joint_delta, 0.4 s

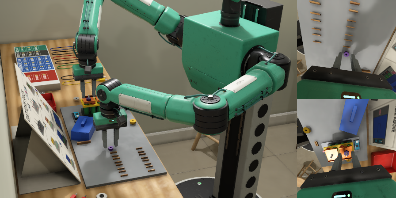R joints -50 138 43 112 112 -65 -19, 539 -249 962, 0 0 -100, 95 -31 0, 30. L joints 89 16 -95 89 -91 85 -35, 592 -3 886, 0 0 -100, 95 -31 0, 28. Torso joints 577. Camera 1294 1138 1767, -53 -71 -46, -81 59 3

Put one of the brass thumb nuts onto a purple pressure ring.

R534432484520486466395505
